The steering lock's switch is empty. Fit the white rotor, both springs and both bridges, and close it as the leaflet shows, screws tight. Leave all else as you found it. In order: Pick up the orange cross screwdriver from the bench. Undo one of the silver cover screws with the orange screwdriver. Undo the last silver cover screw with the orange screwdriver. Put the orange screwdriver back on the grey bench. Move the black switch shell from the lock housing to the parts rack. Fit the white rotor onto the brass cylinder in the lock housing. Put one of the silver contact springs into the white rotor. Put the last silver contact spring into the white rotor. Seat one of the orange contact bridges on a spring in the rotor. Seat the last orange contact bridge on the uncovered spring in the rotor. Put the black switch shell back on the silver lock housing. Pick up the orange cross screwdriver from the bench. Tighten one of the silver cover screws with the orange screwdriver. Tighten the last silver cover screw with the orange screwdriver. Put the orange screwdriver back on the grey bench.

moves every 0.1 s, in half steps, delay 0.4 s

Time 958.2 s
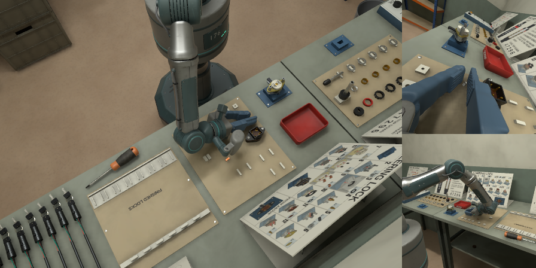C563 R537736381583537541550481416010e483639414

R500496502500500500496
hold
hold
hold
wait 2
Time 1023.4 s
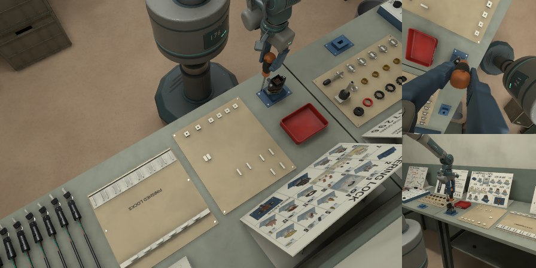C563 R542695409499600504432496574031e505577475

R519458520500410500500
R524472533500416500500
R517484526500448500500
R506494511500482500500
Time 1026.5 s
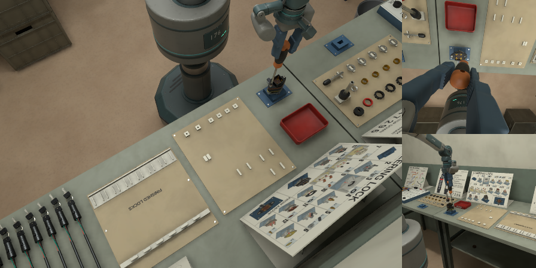C563 R549683405496600498406496467031e506576478

hold
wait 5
R500500502
R499502504500508500500
R499502506498548500500
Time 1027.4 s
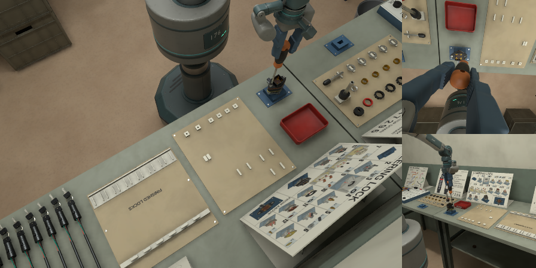C563 R549682405496600498406496467031e506576478

R498502510498592500500
R500502512498614498500
R502502513498620498500
R504502511498620498500
R506502509498620498500
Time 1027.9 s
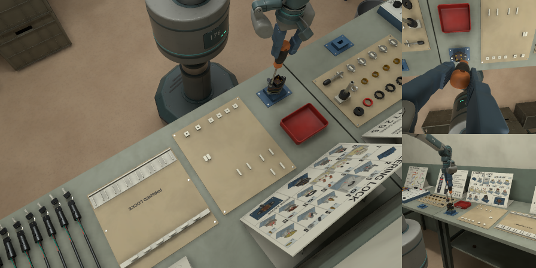C563 R549683405496600499401495491031e506576478

R509502508498620498500
R509502508498618498500
R509502504498618498500
R510502502498620498500
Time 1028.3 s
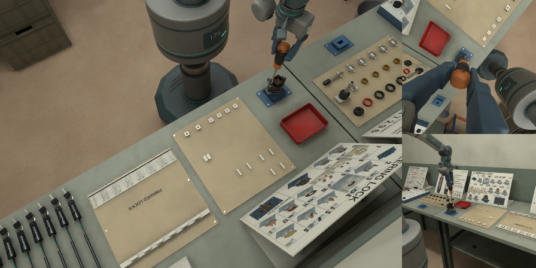C563 R550683407497600502430496571031e506576478

R508502500498620498500
R509502498498620498500
R507502497498620498500
R505502495498618498500
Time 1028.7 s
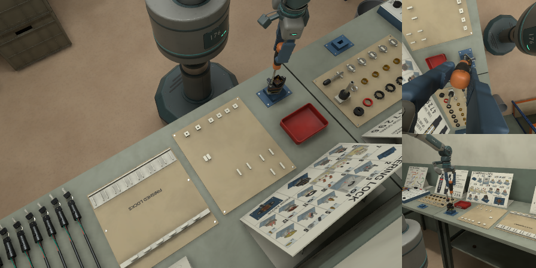C563 R552683408499600503511497599031e506576477

R503502494498618498500
R502502492498620498500
R498502491498620500500
R495502493498620500500
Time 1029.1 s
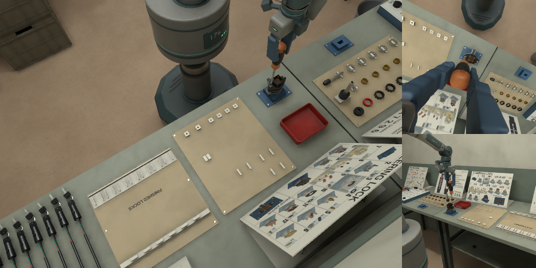C563 R554683407502600502584497554031e506576477

R495502495498618498500
R493502497498618498500
R491502496498620500500
R490502498498620500500
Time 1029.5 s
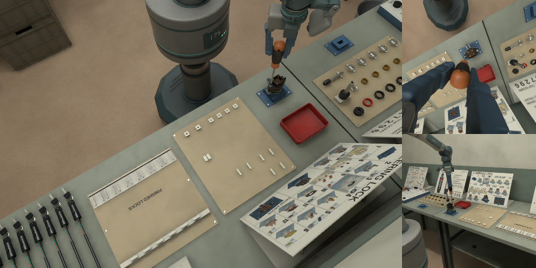C563 R554683405503600499595497469031e506576477

R490502500498620500500
R489502504498620500500
R489502506498618500500
R491502506498610500500
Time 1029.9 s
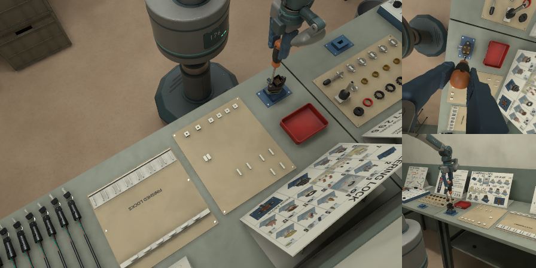C563 R553683403501600496536496407031e506576477

R493502505498570500500
R497502504500526500500
hold
hold
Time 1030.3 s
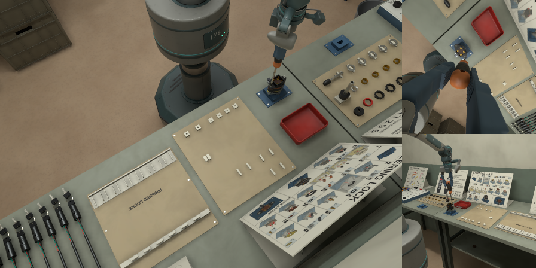C563 R551683404498600496451495413031e506576478

hold
R498498502
R500496502500492500500
R502494500500452500500
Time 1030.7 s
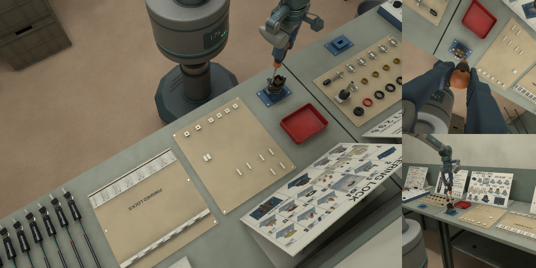C563 R550683404497600496434495425031e506576477

R506494499500406500500
R508496500500384500500
R510496502502382500500
R509496504502382500500
R509498506502382500500
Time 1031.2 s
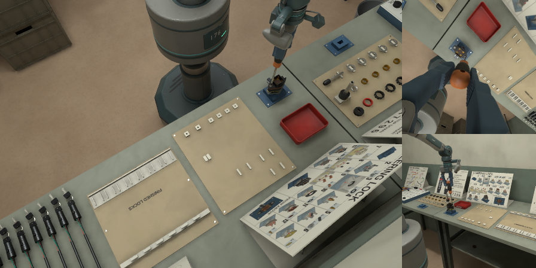C563 R551682404498600496455496411031e506576478

R506498509500382500500
R504498511500382500500
R504496511502382500500
R502496511504382503500
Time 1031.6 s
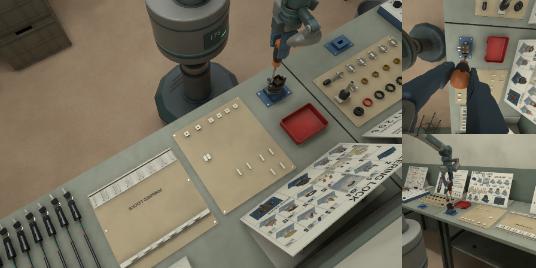C563 R553682404502600496541496409031e506576478

R500498512502380502500
R498498512502380500500
R494498511502382502500
R492498511502382502500
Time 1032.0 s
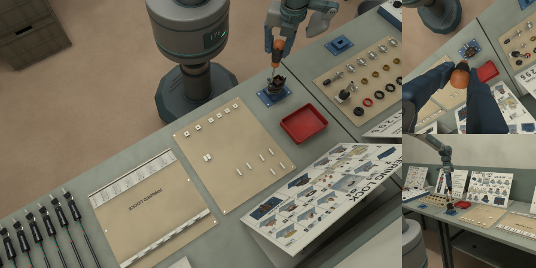C563 R554682405504600499597496474031e505576478

R492498509502380502500
R491498506502380502500
R489498504502382502500
R487498504502382502500
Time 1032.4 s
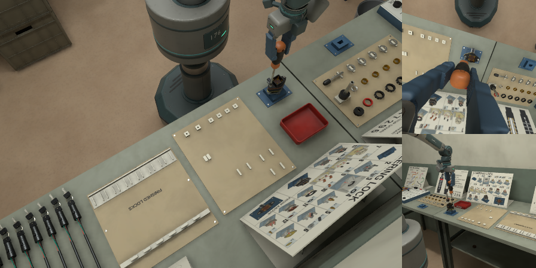C563 R553682407503600502581497559031e506576478

R487496502500382502500
R488496498500380502500
R491498496501380504500
R493498495501390504500
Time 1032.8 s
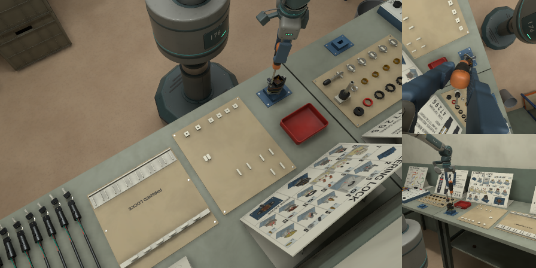C563 R552682408500600504504496600031e506576478

R496500497500432502500
R498504502500484500500
R501502504498546500500
R505500507498594500500
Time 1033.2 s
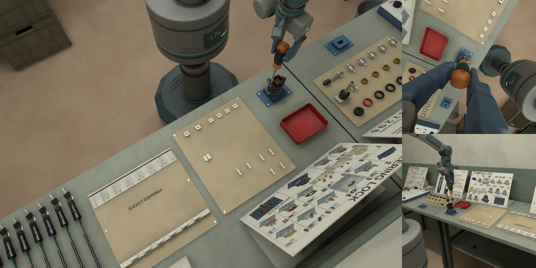C563 R550682407496600502425496566031e506576478

R507500507498616500500
R507500507496620499500
R507500505496620499500
R509500504498618500500
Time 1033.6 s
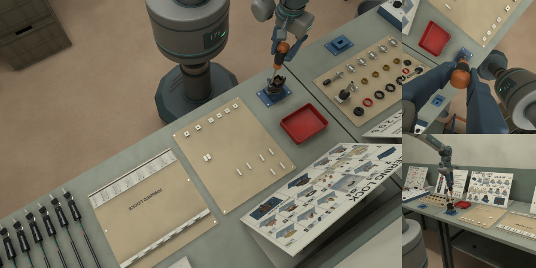C563 R550683407496600502428496570031e506576477

R508500500498618500500
R509500498498620498500
R507500495498620498500
R505500495496618499500
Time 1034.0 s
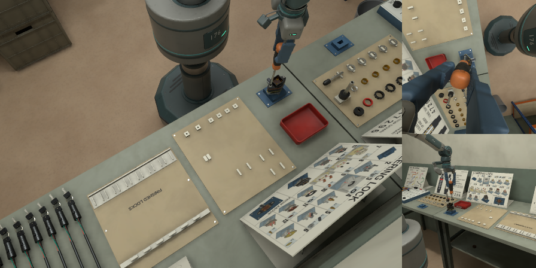C563 R552683408499600503509497600031e506576478

R503500494496618499500
R501500494496620497500
R500500492498620498500
R498500491498618498500
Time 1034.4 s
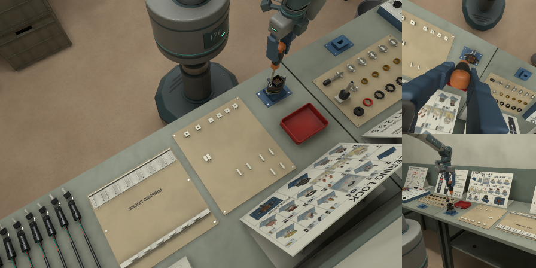C563 R554683407502600502583497555031e506576477

R495500493498618500500
R493500495498620500500
R491500496496620499500
R490500498496618497500
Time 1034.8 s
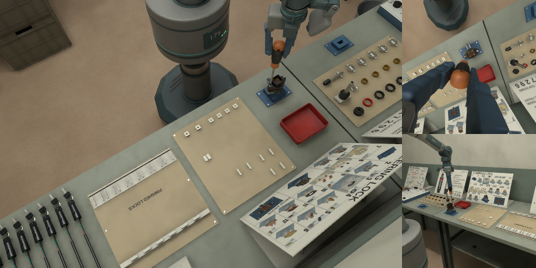C563 R554683405503600499595497469031e506576477

R489500502496618497500
R489500502498618500500
R489500504498620500500
R491500504498612500500
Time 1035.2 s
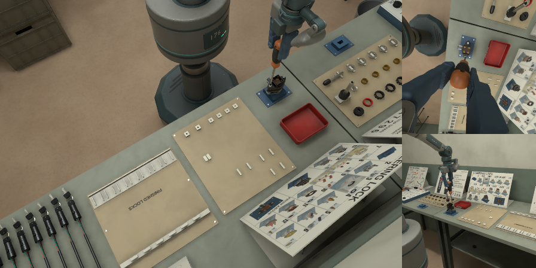C563 R553683403501600496536496407031e506576477

R493500505498570500500
hold
hold
hold
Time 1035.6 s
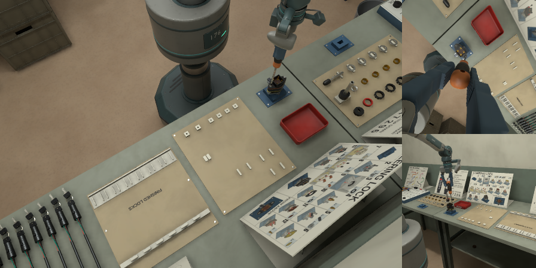C563 R551683404498600496450495414031e506576478

hold
hold
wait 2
R500502502
R500504502
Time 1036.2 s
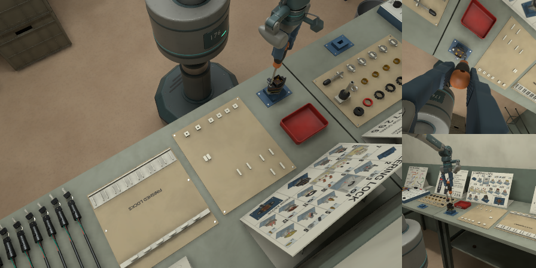C563 R550683404497600496433495426031e506576477

R500498502500502502500
R500498502500500500500
hold
hold
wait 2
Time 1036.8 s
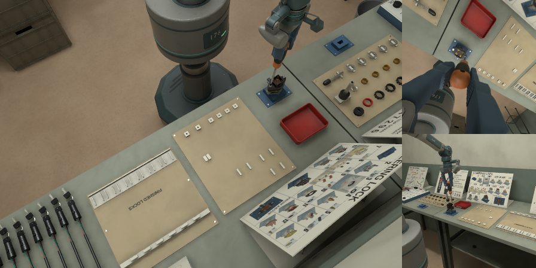C563 R550683404496600496433495426031e506576477

hold
R500494502
R500492502500492500500
R502492500500450500500
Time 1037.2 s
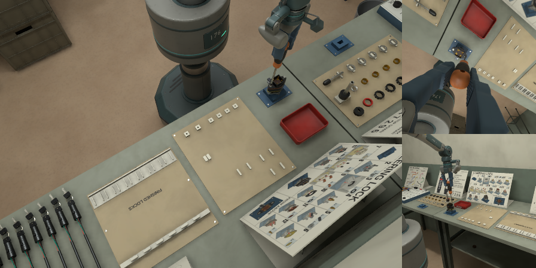C563 R550683404497600497433495426031e506576477

R506496499500404500500
R510498500502384500500
R510498502502382500500
R509496504502382500500
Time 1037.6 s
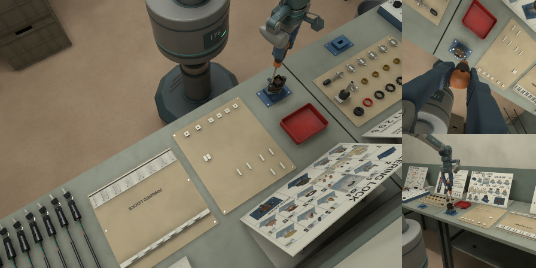C563 R550682404497600496439495421031e506576478

R507496507502382500500
R506496509502382500500
R506498509502380500500
R504498511502380500500
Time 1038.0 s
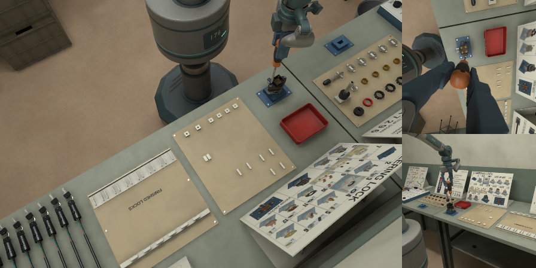C563 R552682403500600496519496402031e506576478

R502498513502382500500
R498498512502382500500
R496496511502382502500
R496496511502380502500
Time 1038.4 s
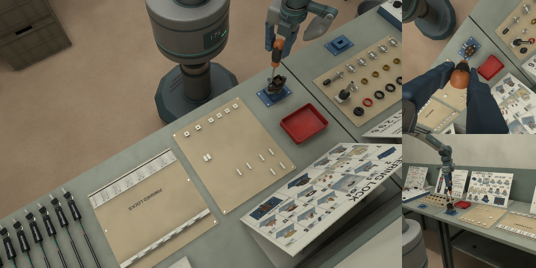C563 R554682405503600498589496454031e506576478

R494498511502380502500
R492498509502382502500
R491498506502382502500
R489498504502380502500
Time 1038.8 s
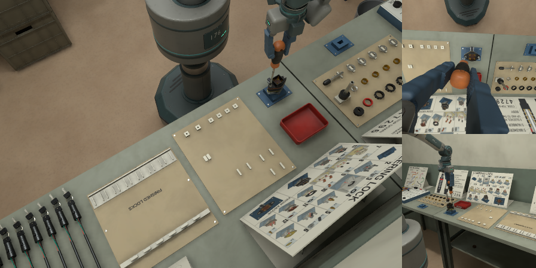C563 R554682407503600501592496540031e505576478

R487498502502380502500
R490498500502382500500
R490498498502382500500
R491498496502380502500
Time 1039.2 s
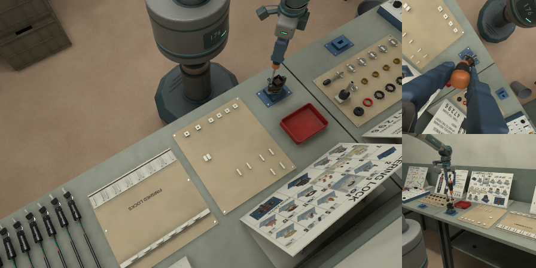C563 R552682408500600503526497596031e506576478

R493498497500388502500
R496500497500432502500
R498502502498484502500
R501502504498546500500
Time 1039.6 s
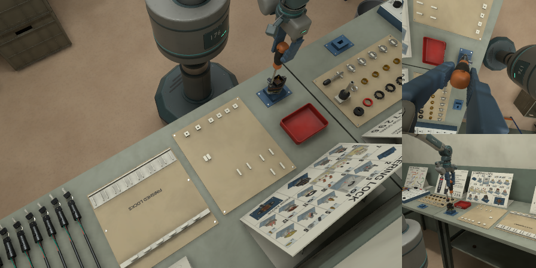C563 R550682408497600503441496581031e506576478

R504500509498594500500
R507498507498616500500
R509498508498618498500
R507498503496618497500
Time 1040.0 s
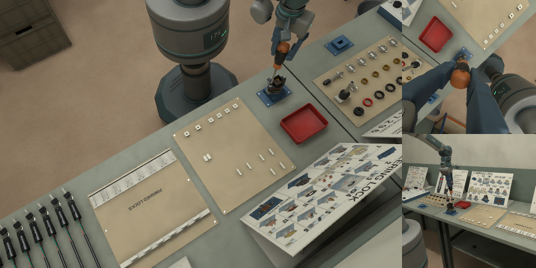C563 R549683407496600501417496555031e506576478

R508498502496620499500
R508498500498620500500
R509498498498618500500
R507498495496618497500
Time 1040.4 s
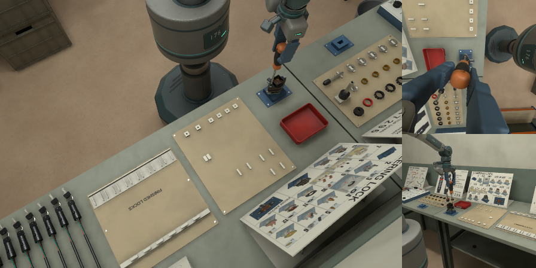C563 R551683408499600503487497599031e506576477

R505498495496618499500
R503498494498620500500
R502498492498620498500
R500498492496618497500
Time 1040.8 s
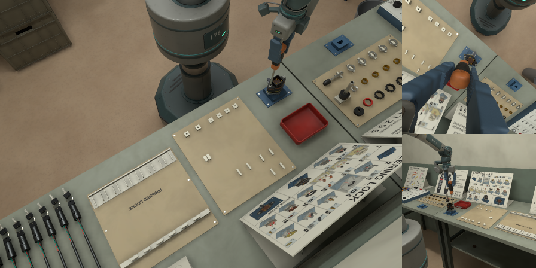C563 R553683408502600503569497572031e506576477

R497498493498618500500
R495498493498618500500
R493498495498620500500
R491498496498620500500
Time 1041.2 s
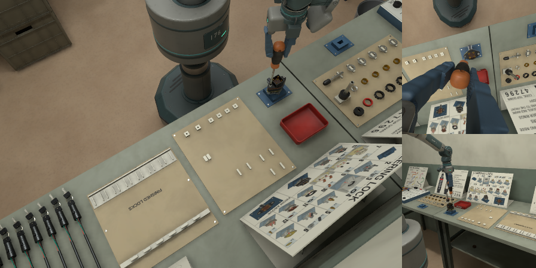C563 R554683406504600500600496491031e506576477

R490498498498618500500
R490498500498618500500
R489498502498620500500
R489498504498620500500
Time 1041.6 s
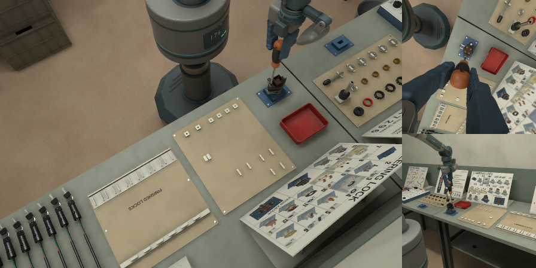C563 R553683404502600497555496417031e506576477

R491498504498610500500
R493498505498568500500
R497498504498526500500
hold
